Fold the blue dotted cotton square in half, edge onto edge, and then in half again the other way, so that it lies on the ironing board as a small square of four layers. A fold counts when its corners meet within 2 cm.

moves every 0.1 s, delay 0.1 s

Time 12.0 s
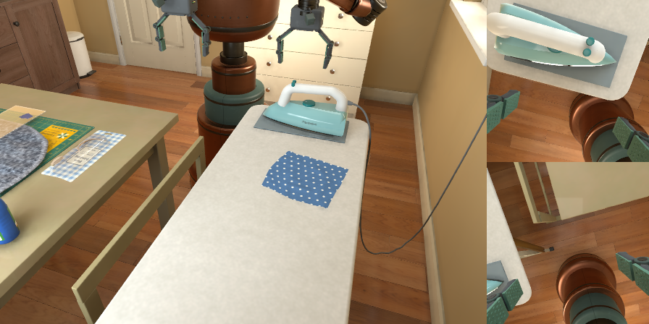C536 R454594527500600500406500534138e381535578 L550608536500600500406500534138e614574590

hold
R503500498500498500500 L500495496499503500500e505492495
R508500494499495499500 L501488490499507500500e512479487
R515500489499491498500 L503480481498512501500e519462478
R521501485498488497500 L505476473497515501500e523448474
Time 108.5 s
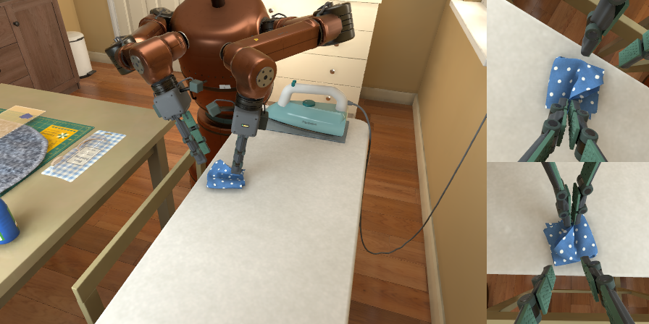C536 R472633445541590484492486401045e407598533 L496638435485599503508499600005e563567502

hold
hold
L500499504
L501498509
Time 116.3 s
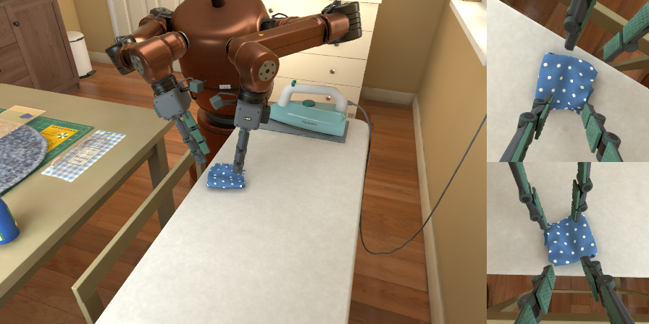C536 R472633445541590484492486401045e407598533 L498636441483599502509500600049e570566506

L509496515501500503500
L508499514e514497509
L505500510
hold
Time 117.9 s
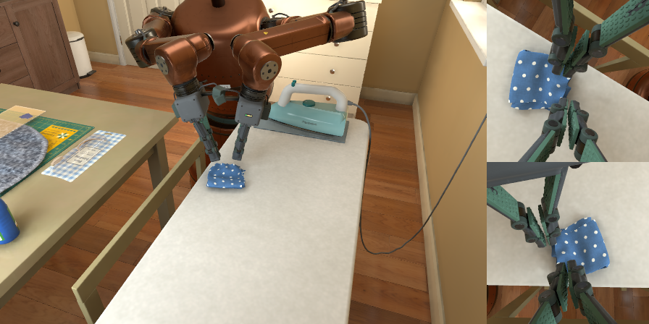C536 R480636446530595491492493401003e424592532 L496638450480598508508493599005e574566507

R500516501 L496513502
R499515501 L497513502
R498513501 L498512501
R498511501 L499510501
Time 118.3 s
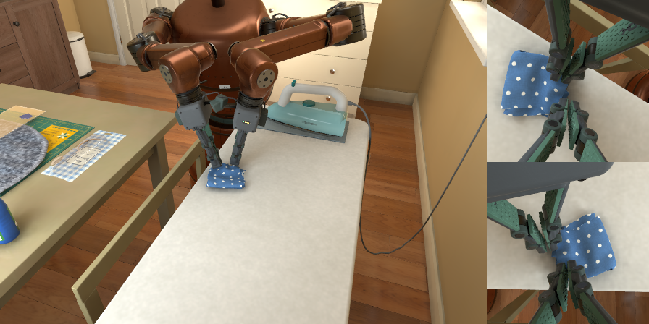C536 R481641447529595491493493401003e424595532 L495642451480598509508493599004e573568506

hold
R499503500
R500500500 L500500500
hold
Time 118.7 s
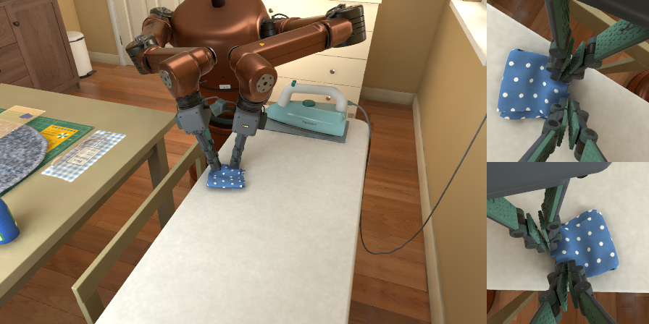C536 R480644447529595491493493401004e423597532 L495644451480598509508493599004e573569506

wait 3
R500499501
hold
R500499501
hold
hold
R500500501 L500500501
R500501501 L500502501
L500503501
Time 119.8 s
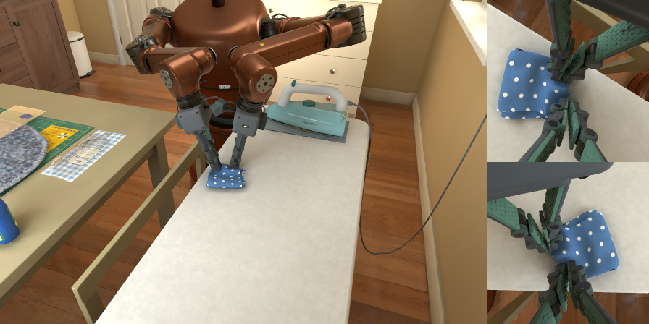C536 R481644447529595491493493401003e423597532 L495644451480598509508493599005e573569506

R499502500 L500504500
L500504501
hold
hold
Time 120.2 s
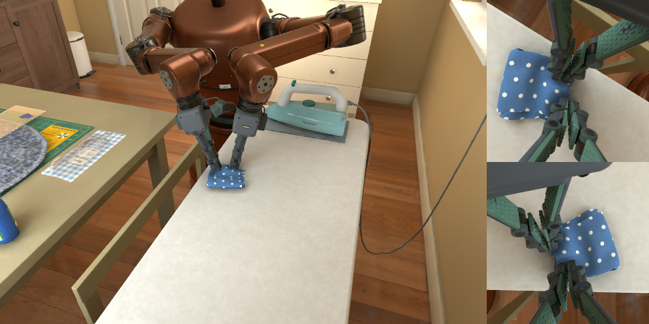C536 R480645447529595491493493401003e423597532 L495645451480598508508493599004e573569506

hold
R500501500 L503503501
R500502500 L505503500
L507503500
L509503500
L509503500
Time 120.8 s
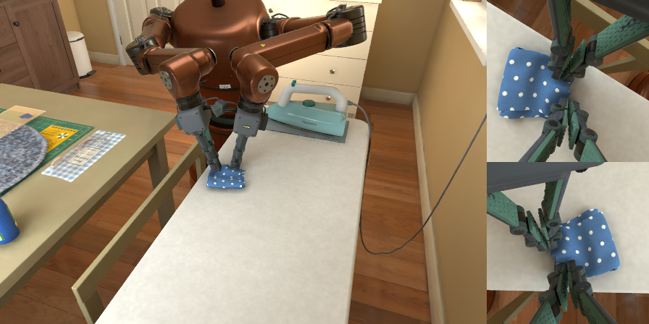C536 R480645447529595491493493401003e423598532 L495645451479598508508493599004e574569506

L508502500
L506503500
hold
hold
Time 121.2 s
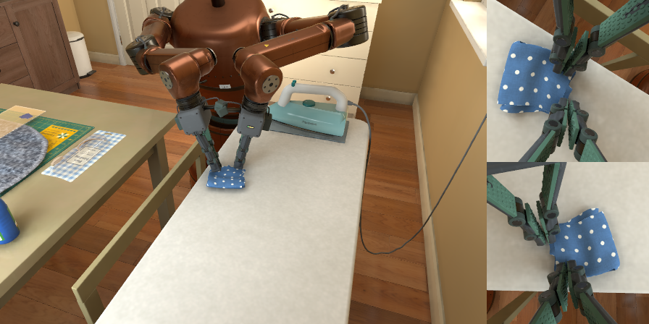C536 R480645447529595491493493401003e423597532 L498645451479597508508493599004e575569507

hold
L504503500
L506503500
R500503500 L508503500
L509503500
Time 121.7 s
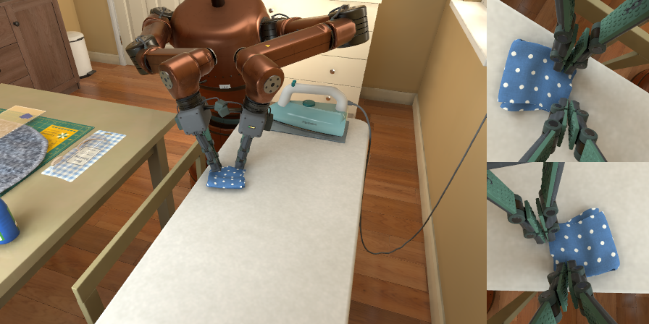C536 R481645447529595491493493401003e423598532 L498645451479597508508493599004e575570507

R500502500 L508503500
L506503500
hold
hold
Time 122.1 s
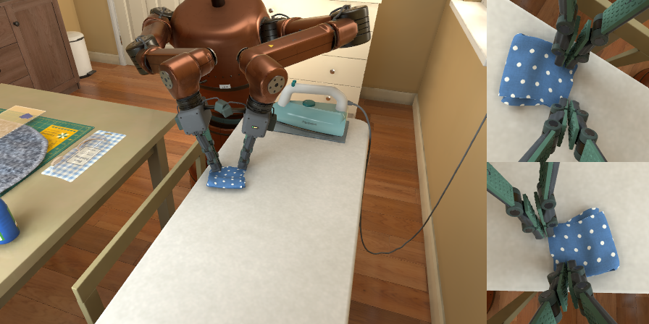C536 R481645447529595491493493401003e423598532 L500645450479597508508493599004e577570508

R499495500 L502503500
R499486500
R498476501
R498467501500500500516 L502502500
R495461503499501501500 L502497501
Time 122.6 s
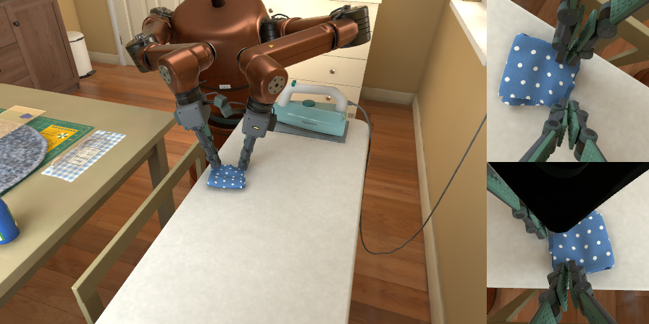C536 R480640447529595491493493401004e423596532 L500645450479597508508493599004e577570508

R492458504498501501540 L501490501
R488457507497501501500 L501481502
R484458510497500500540 L501472503500500500518
R480461512497500500537 L503465504499501500500
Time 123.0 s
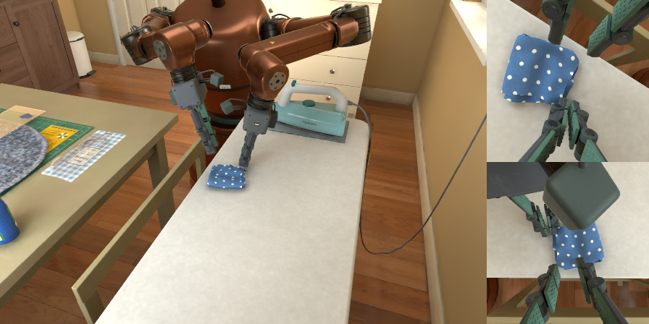C536 R477626448528595488491491401034e421589532 L501642451480598509508493599004e577569508

R478466514497500500540e466491502 L504462504498501500540
R479474515498500500533e467494503 L506460504497500500537
R481479514498500500500 L508459505497500500540
R487487511 L511461505497500500540e509485513
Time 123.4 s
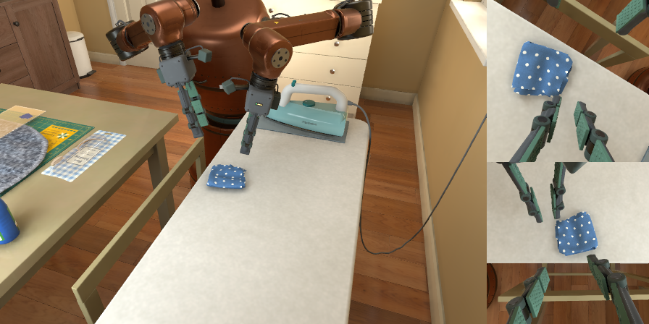C536 R470614453528595484491486401074e407586534 L503627452479598506508496600034e580565512

R493494506 L513464505497500500540e509487512
R498499502 L513469505498500499538
L512474504498500499500
L508483503
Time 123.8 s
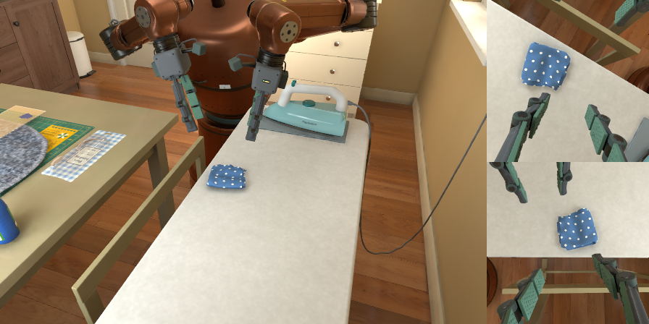C536 R468613455528595484491486401080e405586534 L507616453480598503508499600070e583561515

hold
hold
hold
hold
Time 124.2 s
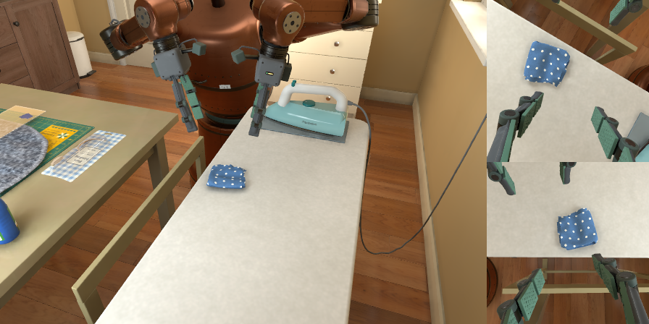C536 R468613455528595484492486401080e405586534 L508614454480598502508500600081e584561516

hold
hold
hold
hold
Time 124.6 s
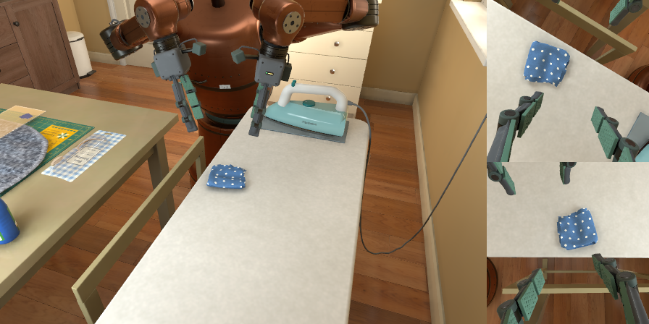C536 R468613455528595484492486401080e405586534 L508614454480598502508500600081e583561516

hold
hold
hold
hold
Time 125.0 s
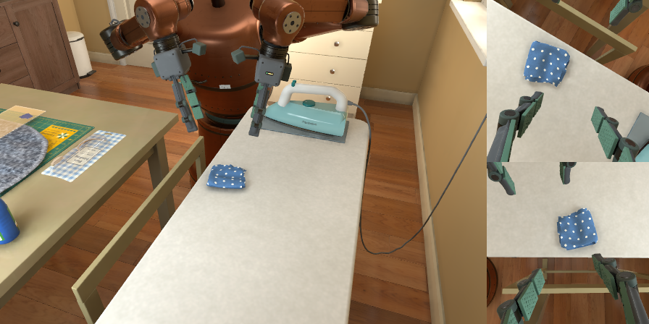C536 R468613455528595484492486401080e405586534 L508614454480598502508499600081e583561516

done
